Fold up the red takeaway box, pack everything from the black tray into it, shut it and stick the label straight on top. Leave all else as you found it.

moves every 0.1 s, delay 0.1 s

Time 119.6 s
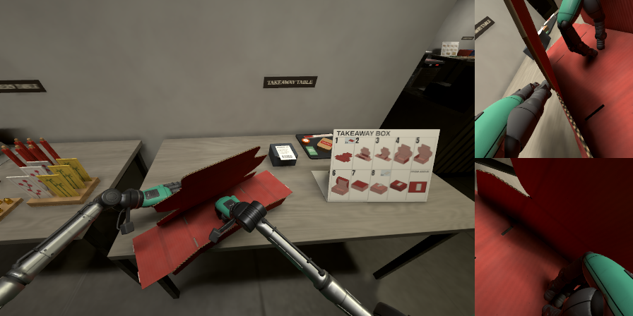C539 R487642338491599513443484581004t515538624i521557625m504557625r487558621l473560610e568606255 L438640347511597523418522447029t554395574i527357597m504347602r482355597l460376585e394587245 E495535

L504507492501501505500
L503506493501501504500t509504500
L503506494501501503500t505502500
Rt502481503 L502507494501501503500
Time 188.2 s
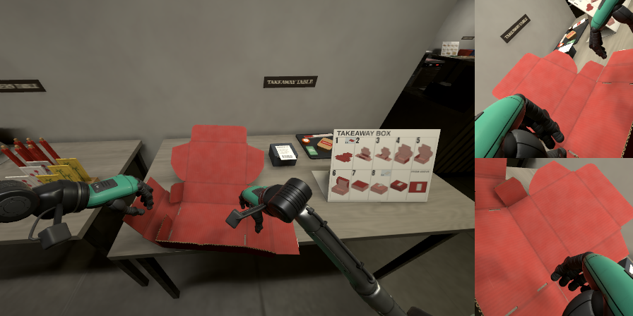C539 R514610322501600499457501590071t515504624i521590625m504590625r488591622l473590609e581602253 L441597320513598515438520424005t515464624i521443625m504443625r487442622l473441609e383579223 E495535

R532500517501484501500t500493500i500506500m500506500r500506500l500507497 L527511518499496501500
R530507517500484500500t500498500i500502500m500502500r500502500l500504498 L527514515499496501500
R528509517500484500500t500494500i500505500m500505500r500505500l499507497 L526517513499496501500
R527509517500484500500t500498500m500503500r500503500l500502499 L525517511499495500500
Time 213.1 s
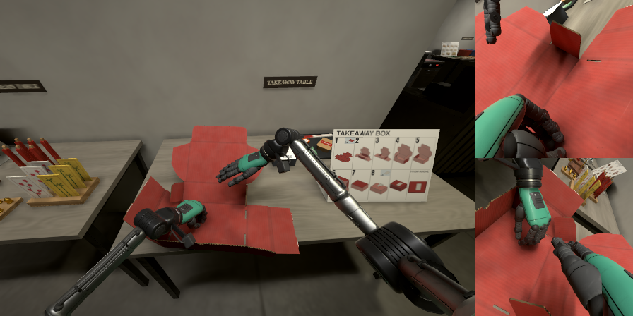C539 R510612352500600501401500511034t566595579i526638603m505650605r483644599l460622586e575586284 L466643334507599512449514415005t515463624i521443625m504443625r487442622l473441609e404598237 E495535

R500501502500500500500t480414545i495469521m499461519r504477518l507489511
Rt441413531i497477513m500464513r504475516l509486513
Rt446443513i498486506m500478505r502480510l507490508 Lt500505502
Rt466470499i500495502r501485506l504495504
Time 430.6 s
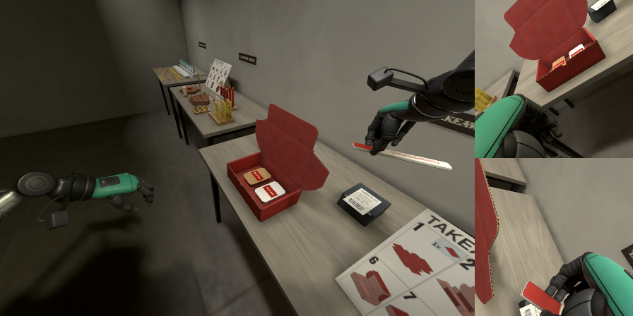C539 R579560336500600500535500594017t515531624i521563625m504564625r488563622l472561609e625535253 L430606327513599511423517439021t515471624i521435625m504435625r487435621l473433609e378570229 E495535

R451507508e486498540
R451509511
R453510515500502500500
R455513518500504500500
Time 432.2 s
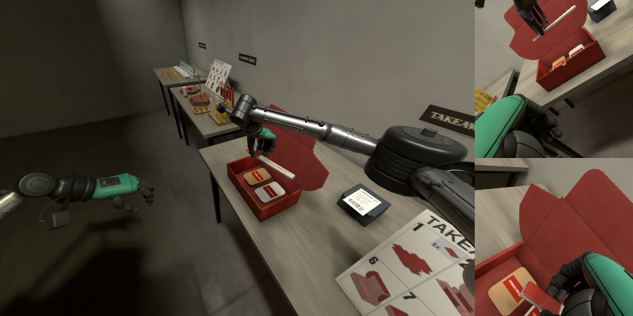C539 R517596375497600499571503570017t515531624i521563625m504564625r488563622l472561609e568546305 L430607327513599511423517438021t515471624i521435625m504435625r487435621l473433609e378570229 E495535

R494533517500513503500
R498523511500509502500
R500512505
R501503501501501501500
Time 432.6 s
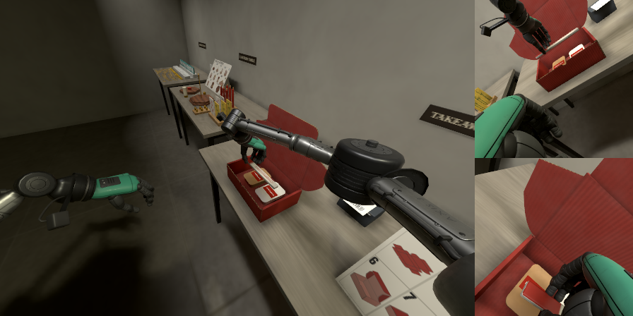C539 R513610383493600498583507556017t515531624i521563625m504564625r488563622l472561609e553552305 L430607327513599511423517438021t515471624i521435625m504435625r487435621l473433609e378570229 E495535

R501500500
hold
R500501500
R500507501500501499500
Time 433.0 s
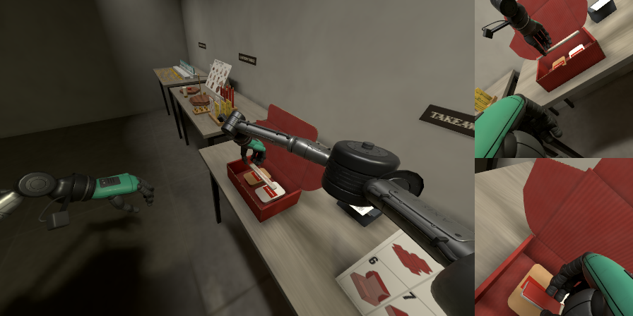C539 R513611383492600499583507555017t515531624i521563625m504564625r488563622l472561609e553552305 L430606327513599511423517439021t515471624i521435625m504435625r487435621l473433609e378570229 E495535

R501514501
R501521501e494506499
R503525502500501499500
R502527502
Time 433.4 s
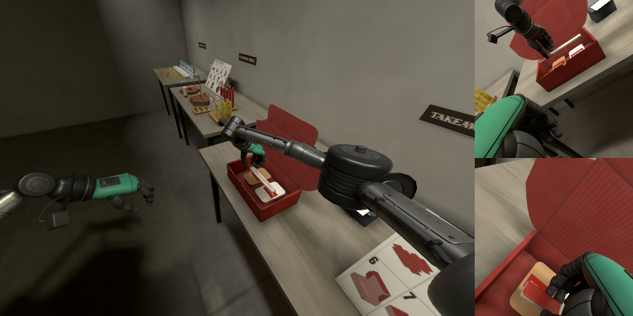C539 R514618384493600499584506554017t515531624i521563625m504564625r488563622l472561609e549555305 L430606327513599511423517439021t515471624i521435625m504435625r487435621l473433609e378570229 E495535

R501528502500501499500
R501525501
R501521501500501499500
R501515500
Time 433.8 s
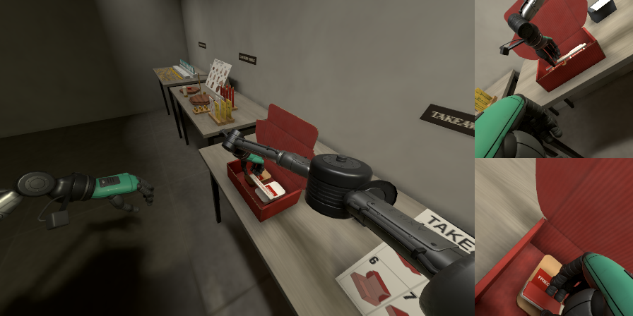C539 R515629384494600499585506553017t515531624i521563625m504564625r488563622l472561609e542559302 L430606327513599511423517439021t515471624i521435625m504435625r487435621l473433609e378569229 E495535

R500510499
R500508499
R500507500
R500506500
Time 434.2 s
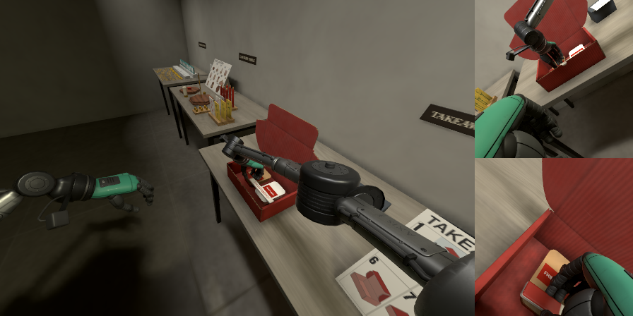C539 R514634384495600499585505552017t515531624i521563625m504564625r488563622l472561609e540561302 L430606327513599511423517439021t515471624i521435625m504435625r487435621l473433609e378570229 E495535

R499504499t500508497i500494498m500498499
Rt500503500i500498500m500499500r500499500
Rt500499500i500501500m500501500r500501500l500501500
R500502500t500499500i500502500m500502500l500502500
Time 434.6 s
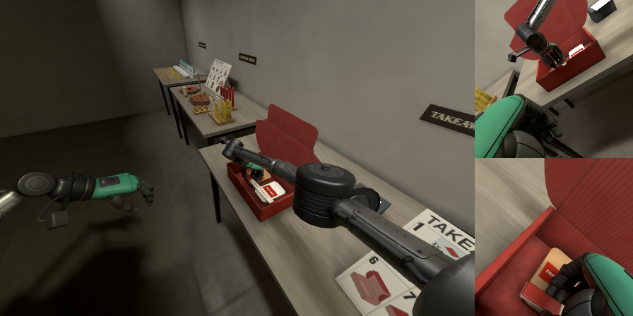C539 R514635384495600499585505552018t515531624i521563625m504564625r488563621l472561609e538561301 L430606327513599511423517439021t515471624i521435625m504435625r487435621l473433609e378570229 E495535

R500502500t500499500i500503500m500503500r500503500l500503500
Rt500499499i500504500m500504500r500503500l500503500
Rt500495500i500506501m500506501r500506500l500506500
Ri500507501m500506501l500509500
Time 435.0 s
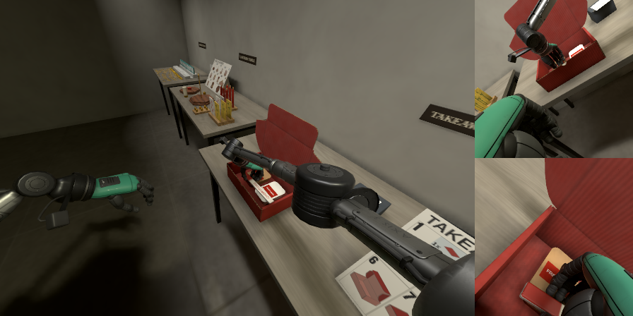C539 R514635384495600499585505552022t515528624i521565624m504566624r488566622l472565609e538561301 L430606327513599511423517439021t515471624i521435625m504435625r487435621l473433609e378570230 E495535

Ri500508501m500506501
Ri501508501m500506501
Ri501508501
Rt500499500
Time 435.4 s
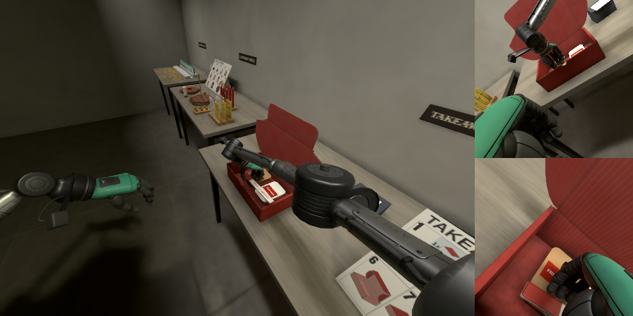C539 R514635384495600499585505552031t515524624i521569625m504570625r488571622l472573609e538561301 L430606327513599511423517439021t515471624i521435625m504435625r487435621l473433609e378570230 E495535

Ri500506501m500503501
hold
Rm500502501
R502501500
R502493499m500501501
R502483499
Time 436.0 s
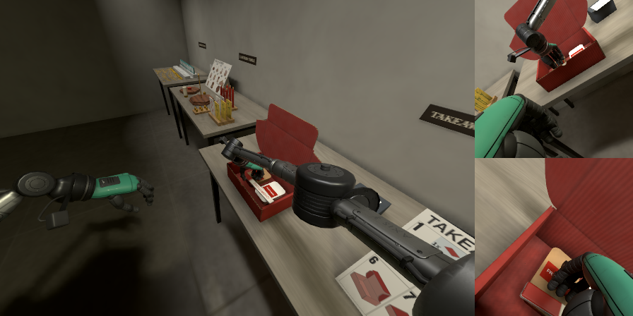C539 R514635384495600499585505552035t515523624i521574626m504573626r488571622l472573609e538561301 L430606327513599511423517439021t515471624i521435625m504435625r487435621l473433609e378570230 E495535

R501471500i500497500m500498500
R501463499i500495499e521483508
R502457495500498500500m500498499
R503457493500497500500
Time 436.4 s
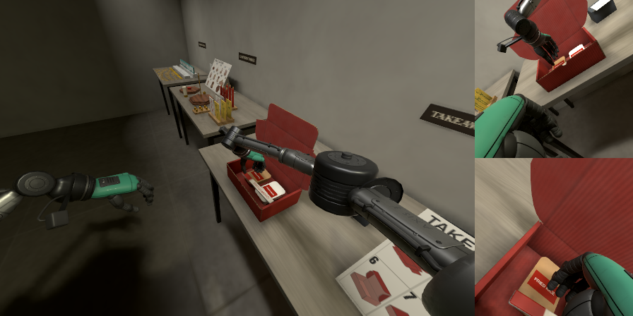C539 R515622384495600499585505553034t515523624i521572625m504572626r488571622l472573609e546557304 L430606326513599511423517439021t515471624i521435625m504435625r487435621l473433609e378569229 E495535

R503472495500498500500i500499500
R501490498
hold
hold
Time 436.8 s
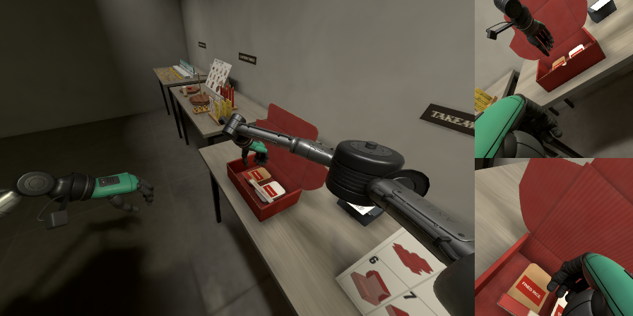C539 R515612382495600500584504555032t515523624i521571625m504571625r488571622l472573609e554552306 L430606327513599511423517439021t515471624i521435625m504435625r487435621l473433609e378569229 E495535

R503480492500495499500
R506460484500491499500e533482501
R511452479500488499500
R513455475500487498500
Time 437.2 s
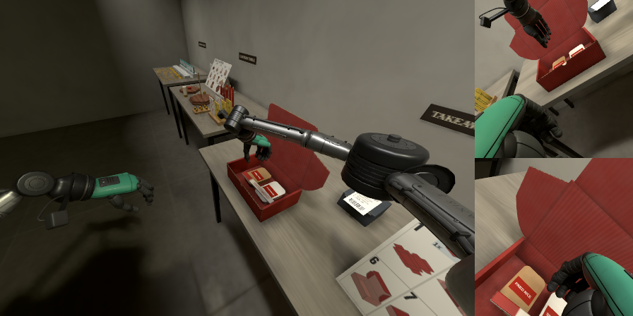C539 R518599376496600500577503564032t515523624i521571625m504571625r488571622l472573609e566547305 L430606327513599511423517439021t515471624i521435625m504435625r487435621l473433609e378570229 E495535

R517460473500486498500
R520465471500485498500
R524469469500485499500e545486484
R526471468500486499500
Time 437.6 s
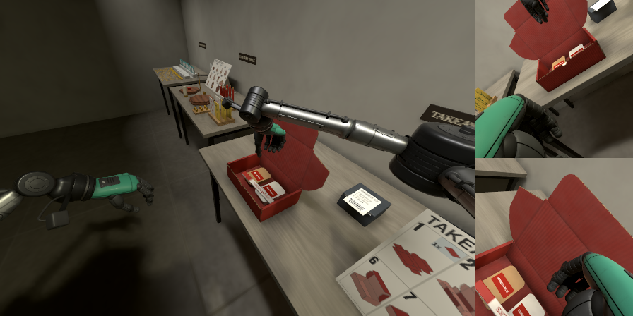C539 R526583364499600501561500579032t515523624i521571625m504571625r488571622l472573609e585541300 L430606327513599511423517439021t515471624i521435625m504435625r487435621l473433609e378570229 E495535

R527473467499487499500
R529475467499487499500
R531477468499488500500
R534479469499489500500t500499500i500501500m500501500r500501500l500501500
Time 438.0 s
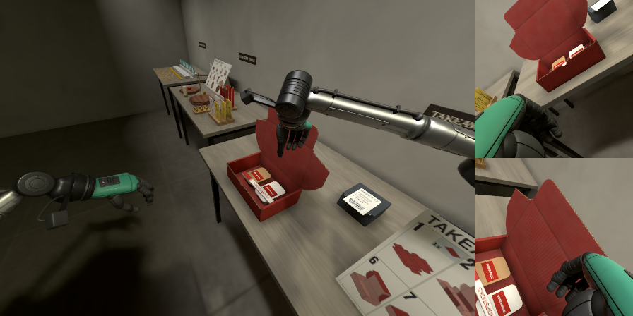C539 R537573351500600501547499588032t515523624i521571625m504571625r488571622l472573609e598538292 L430606327513599511423517439021t515471624i521435625m504435625r487435621l473433609e378569229 E495535

R538482471499491500500
R542485475499493500500t500498500i500502500m500502500r500503500l500502500
R545488480499496500500
R547490484499498500500t500497500i500503500m500503500r500503500l500503500
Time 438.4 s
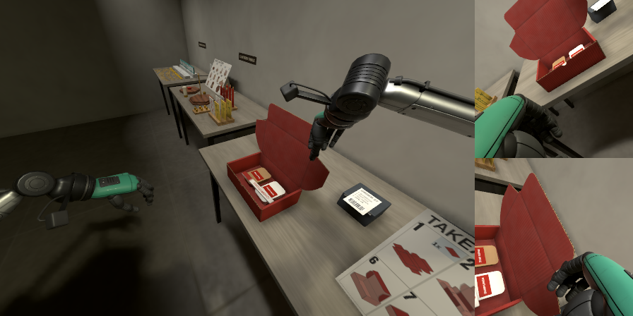C539 R553566340500600501536499593035t515522624i521572625m504572625r488573622l472574609e614536275 L430606327513599511423517439021t515471624i521435625m504435625r487435621l473433609e378570229 E495535

R548492487l500503500
R548494490500502500500t500497500i500503500m500503500r500502500l500503500
R549496493500504500500t500496500i500503500m500503500r500503500l500503500
R551498496500505500500
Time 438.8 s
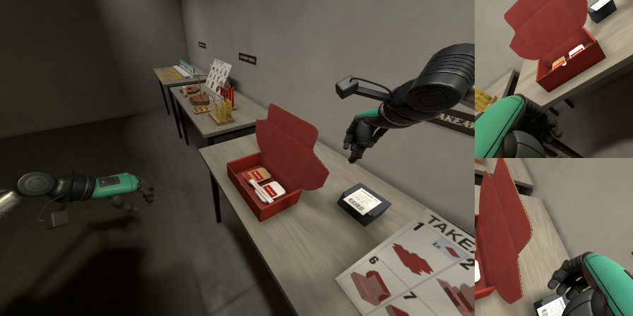C539 R574563334500600501537499593041t515519624i521575625m504575625r488575622l472578609e624535254 L430606327513599511423517439021t515471624i521435625m504435625r487435621l473433609e378570229 E495535

R551501498500507500500t500496500i500504500m500503500r500504500l500504500
R550504500500509499500i500502500
R548507501499509499500t501496500i500504500m500504500r500504500l500504500
R547508501500509500500t501498500i500502500m500502500r500502500e502503482
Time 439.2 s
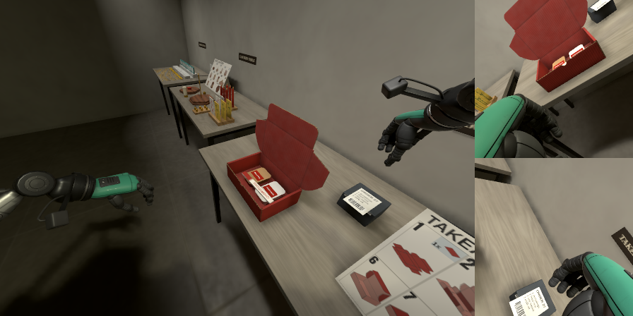C539 R599564334500600500548500588050t515514624i521579625m504579625r488580622l472582609e627534238 L430606327513599511423517439021t515471624i521435625m504435625r487435621l473433609e378570229 E495535

R548511499500509500500t500497500i500503500m500503500r500503500l500503500
R549513497500509500500t500498500i500502500
R549515495500509499500t500498500i500502500m500502500r500502500
R548516494501509499500t500498500i500502500m500502500r500502500l501501500
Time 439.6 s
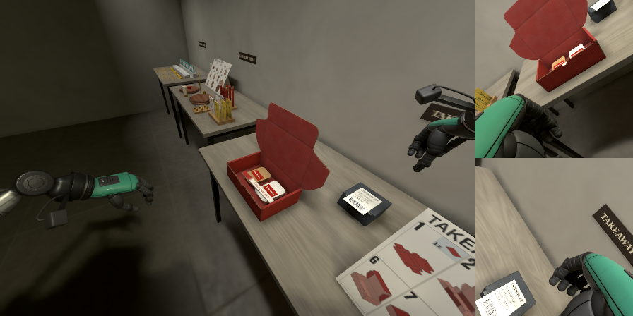C539 R617569332499600500558500581055t515512624i521582625m504582625r488582622l472585609e627534232 L430606326513599511423517439021t515471624i521435625m504435625r487435621l473433609e378569229 E495535

R546517494501509500500
R545519494500509500500e500502491
R543523493500509499500
R541526493500509499500
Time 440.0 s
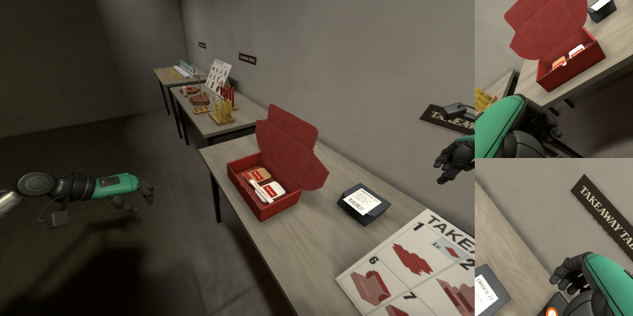C539 R638578330499600500569500573058t515510624i521583625m504583625r488584622l473586609e627535227 L430606327513599511423517439021t515471624i521435625m504435625r487435621l473433609e378570229 E495535

R540529492499509499500
R539528493500509499500
R538530494500509499500
R538533494499509499500
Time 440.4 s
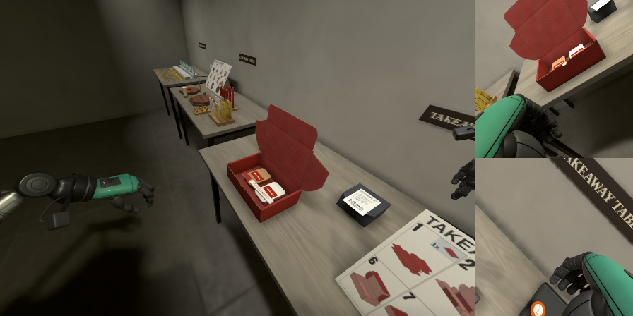C539 R657592326500600499579500562058t515510624i521583625m504583625r488584622l473586609e627535226 L430607327513599511423517438021t515471624i521435625m504435625r487435621l473433609e378570229 E495535

R534536495499508499500
R529537497499508498500
R521535498499507498500
R515532499499505499500
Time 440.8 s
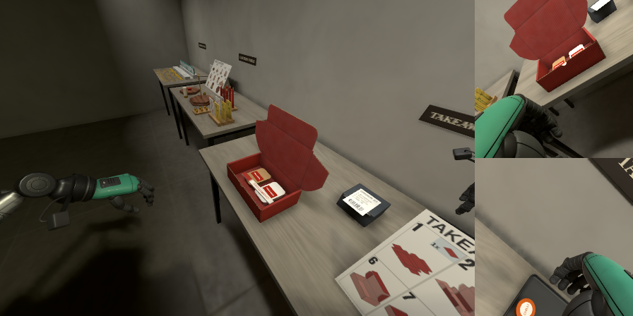C539 R670608324501600497585501552058t515510624i521583625m504583625r488584622l473586609e627536233 L430607327513599511423517439021t515471624i521435625m504435625r487435621l473433609e378570229 E495535

R512531499499504499500
R510532499500504499500
R508531500500503499500
R507530500
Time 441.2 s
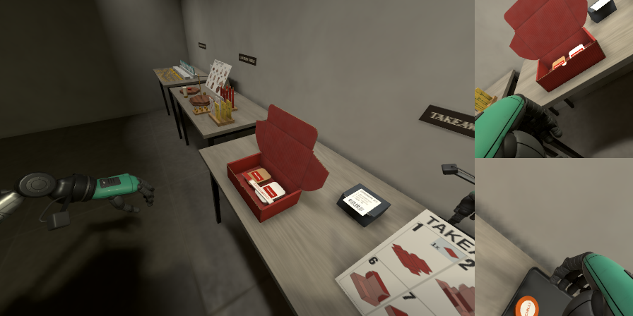C539 R675622324502600496588500547058t515510624i521583625m504583625r488584622l473586609e627539240 L430607327513599511423517439021t515471624i521435625m504435625r487435621l473433609e378570229 E495535

R504524500
R501516500
R500508499
hold
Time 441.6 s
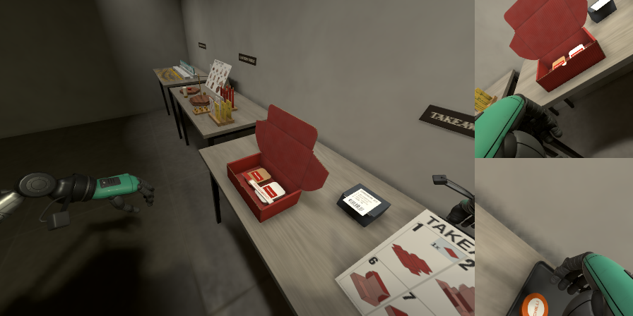C539 R676630324502600496588500547058t515510624i521583625m504583625r488584622l473586609e626540244 L430607327513599511423517439021t515471624i521435625m504435625r487435621l473433609e378570229 E495535

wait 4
R500499500
hold
R500499500
hold
hold
R500504501
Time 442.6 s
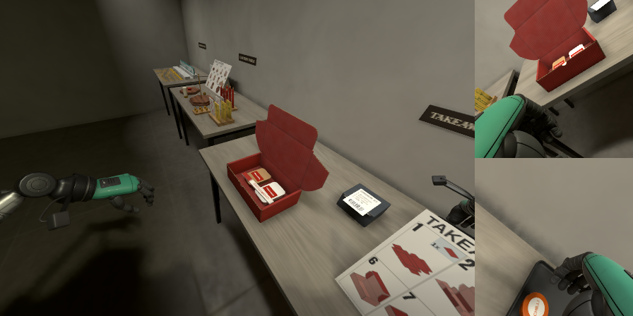C539 R676630323502600496588500547058t515510624i521583625m504583625r488584622l473586609e626540244 L430607327513599511423517439021t515471624i521435625m504435625r487435621l473433609e378570229 E495535

R500509501
R500514501
R500517500
R500519500
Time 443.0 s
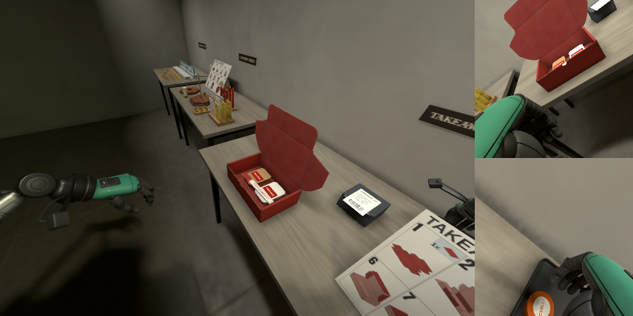C539 R676634324502600496588500547058t515510624i521583625m504583625r488584622l473586609e626541246 L430607327513599511423517439021t515471624i521435625m504435625r487435621l473433609e378570229 E495535

R501518500
R500514501
R500510501
R500505500
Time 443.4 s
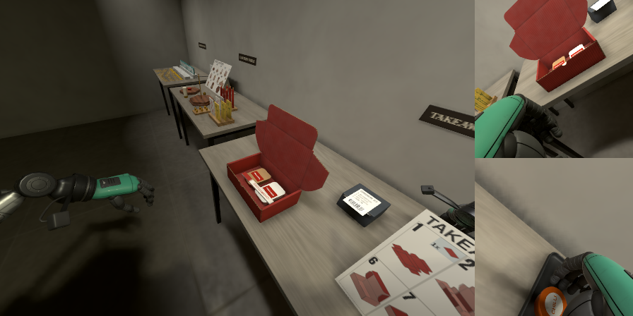C539 R676641324502600496588500547058t515510624i521583625m504583625r488584622l473586609e625544250 L430607327513599511423517439021t515471624i521435625m504435625r487435621l473433609e378570229 E495535

hold
hold
Rt500504500i500497500m500497500r500497500l500498500
Rt500509500i500491500m500492500r500492500l500492500
Rt500513500i500488500m500488500r500488500l500489500
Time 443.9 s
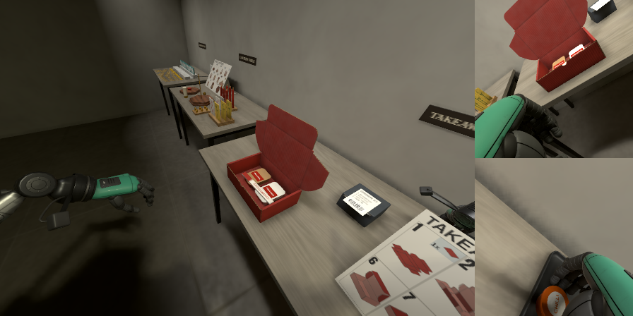C539 R676642324502600496588500547052t515514624i521580625m504580625r488581622l473583610e625545251 L430607327513599511423517439021t515471624i521435625m504435625r487435621l473433609e378570229 E495535

Rt500503500i500495500m500495500r500494500l500494500
Rt500504500i500498500r500495500l500495500
Rt501509498i500497499m500500499r500497500
Rt501515497i499493499m500497499r500496500l500496500
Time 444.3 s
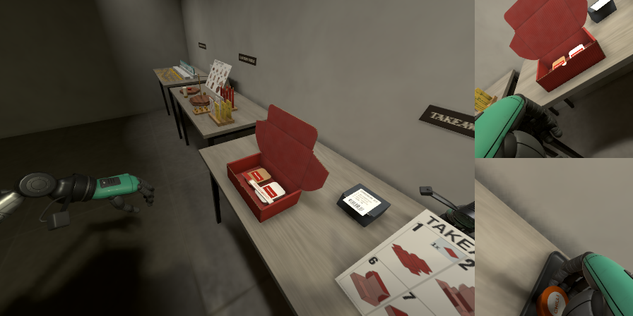C539 R676642324502600496588500547039t515520624i521574625m504575625r488572622l473574609e625545251 L430607327513599511423517439021t515471624i521435625m504435625r487435621l473433609e378570229 E495535

Rm500496499
Ri499492499m500494499r500498500l500498500
Rl500498500
Rt500506499i500494499m501495499
R500498500
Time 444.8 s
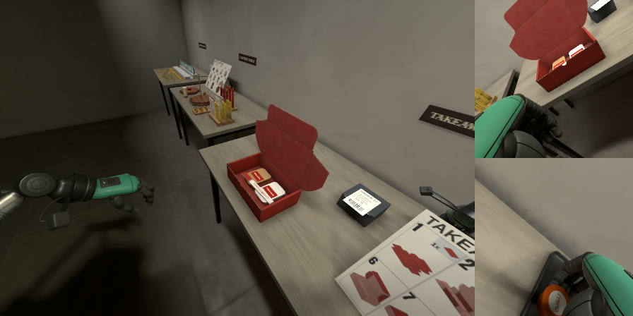C539 R676642324502600496588500547037t515522624i521573625m503575625r488569622l473571610e625545251 L430607327513599511423517439021t515471624i521435625m504435625r487435621l473433609e378570229 E495535

R499493500t500507499m501496499
R499486500t500508499
R500479499
R500472499
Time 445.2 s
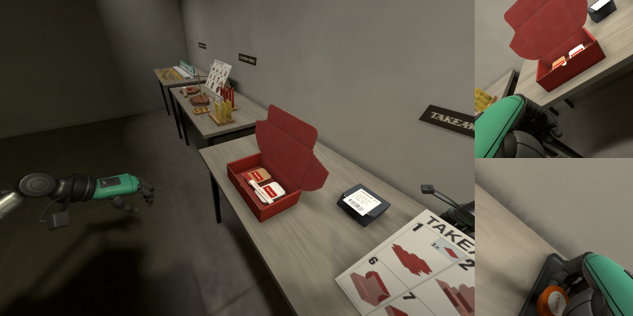C539 R676638324502600496588500547037t515521624i521573625m504574625r488569622l473571610e625543248 L430607327513599511423517439021t515471624i521435625m504435625r487435621l473433609e378570229 E495535

R496462499500499500500
R491454500500497500500e504490473
R485451500500494500500t501510498
R480451500500493500500t501512498i500494499
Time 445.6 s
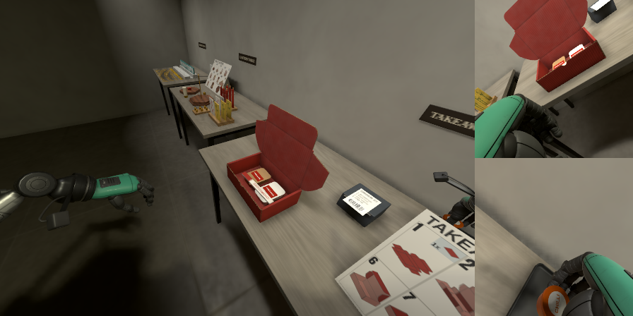C539 R674623324503600496587499549037t515521624i521573625m504574625r488569622l473571610e627538240 L430606327513599511423517439021t515471624i521435625m504435625r487435621l473433609e378570229 E495535

R477451500500492500500t501513498i500493499e501494475
R474454501499491501500m500495499
R470458502499490501500i499492499m500494499r500499500l500499500
R466461503499489501500
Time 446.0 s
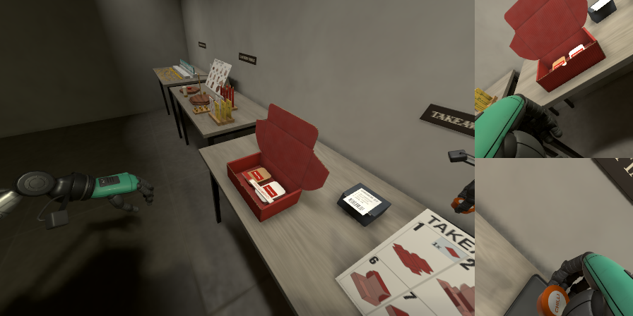C539 R665602324504600497581499559037t515522624i521573625m504575625r488569622l473571610e627536229 L430606327513599511423517439021t515471624i521435625m504435625r487435621l473433609e378570229 E495535

R463463505500489501500
R462465506500489500500
R461467506500489500500
R459469507499489501500
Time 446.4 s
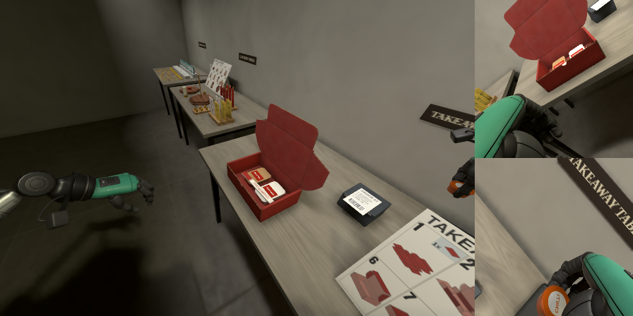C539 R647584326505600497569499572036t515522624i521572625m504574625r488568622l473570610e626534224 L430606327513599511423517439021t515471624i521435625m504435625r487435621l473433609e378570229 E495535

R457471508499489501500
R455472510500488501500e501504510
R453476508500488501500
R451480505499489500500
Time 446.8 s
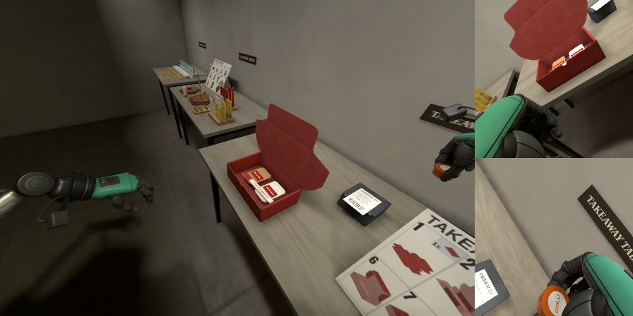C539 R628571330505600498556499583036t515522624i521572625m504574625r488568622l473570610e627534227 L430606326513599511423517439021t515471624i521435625m504435625r487435621l473433609e378569229 E495535

R450483504500489500500
R449485503500488501500
R449487502500488501500
R449490501500489500500
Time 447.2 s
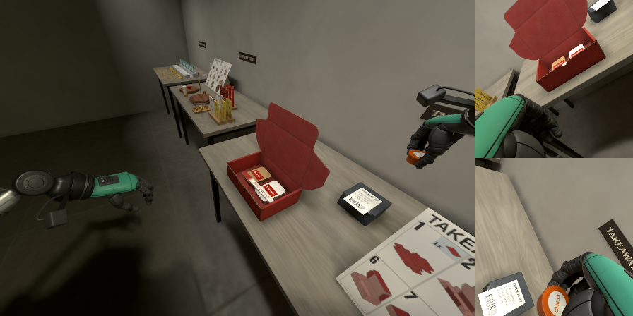C539 R609564331505600499543499590036t515522624i521572625m504574625r488568622l473570610e627534232 L430605326513599511423517439021t515471624i521435625m504435625r487435621l473433609e378569229 E495535

R449491500499489500500
R449492499499489501500
R448496498500489501500
R447501498500488500500
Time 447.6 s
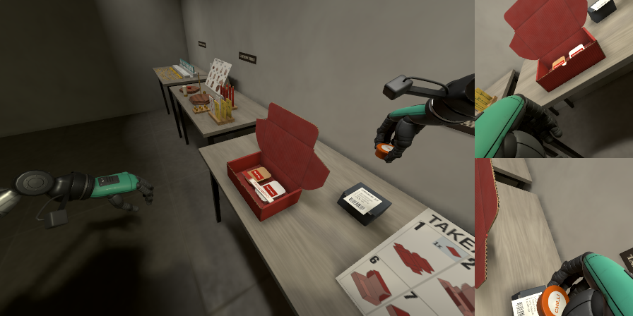C539 R587560332505600499527500596036t515522624i521572625m504574625r488568622l473570610e627534241 L430605326513599511423517439021t515471624i521435625m504435625r487435621l473433609e378569229 E495535

R447506501500488500500e493499531
R448509505500487501500
R451513509500487501500t500509498i500495499m500496499e489500534
R454517514500487500500
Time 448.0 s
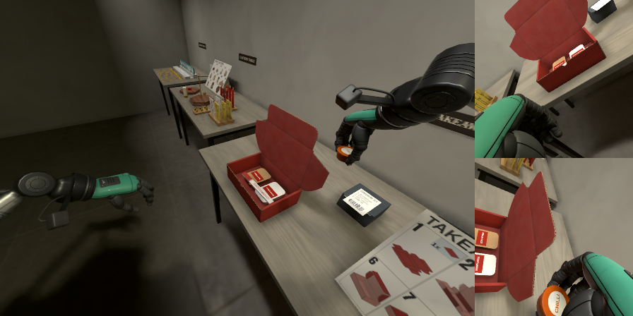C539 R564564333505600500509499600036t515522624i521572625m504574625r488568622l473570610e624536256 L430606327513599511423517439021t515471624i521435625m504435625r487435621l473433609e378570230 E495535

R457517520500486500500
R461521524500486500500t501511498i500494499
R467526529500487501500t501513497i500493498m500495499e483506528
R473529532501487501500t501514497
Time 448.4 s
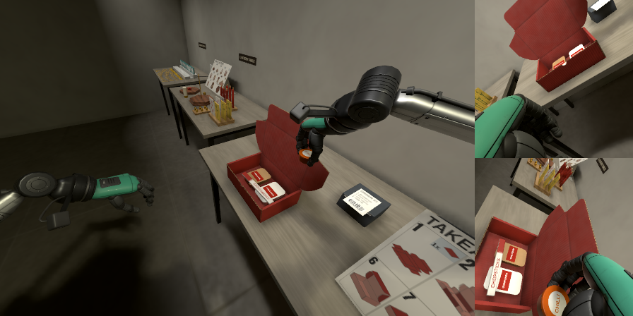C539 R545572341506600500488500599037t515522624i521572625m504574625r488568622l473570610e617538271 L430607327513599511423517438021t515471624i521435625m504435625r487435621l473433609e378570229 E495535

R478532533501488500500i500492498m500494499r500499500l500499500
R482536533501489500500
R488540530501490501500
R495544525501491501500
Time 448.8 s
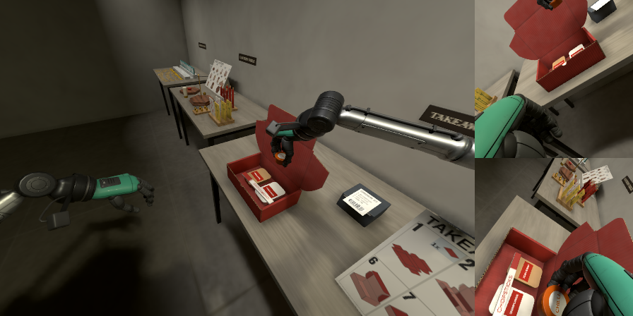C539 R533588357505600501468501595036t515522624i522572625m504574625r488567622l473569610e607544284 L430607327513599511423517439021t515471624i521435625m504435625r487435621l473433609e378570229 E495535

R502547520501492501500
R506547515501494500500e496513503
R506539511501496500500
R505526507
